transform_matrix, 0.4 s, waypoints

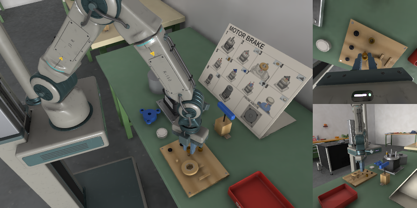R 440 -244 54, 0 0 -100, 62 -78 0, 17. Base. Camera 247 -672 737, 15 70 -70, 95 -29 -8
matrix: 0.783 0.622 0.002 0.440 0.621 -0.783 0.004 -0.244 0.004 -0.002 -1.000 0.054; gripper: 0.017
base: 0.000 0.000 0.000

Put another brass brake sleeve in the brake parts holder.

matrix: 0.774 0.634 0.001 0.439 0.634 -0.774 0.004 -0.245 0.004 -0.002 -1.000 0.030; gripper: 0.000
